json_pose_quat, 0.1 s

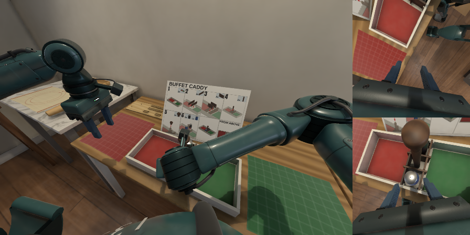R 328 58 116, 48 12 -87, 23 -97 0, 62. L 344 302 242, 0 0 -100, -100 0 0, 51. Base. Camera 114 17 500, 78 16 -61, 20 -98 0
{"right": {"position": [0.328, 0.058, 0.116], "rotation": [0.032, -0.960, -0.114, -0.254], "gripper": 0.062}, "left": {"position": [0.344, 0.302, 0.242], "rotation": [0.001, -0.706, 0.708, -0.002], "gripper": 0.051}, "base": [0.000, 0.000, 0.000]}

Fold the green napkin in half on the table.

{"right": {"position": [0.324, 0.042, 0.131], "rotation": [0.024, -0.971, -0.077, -0.223], "gripper": 0.059}, "left": {"position": [0.344, 0.303, 0.242]}}
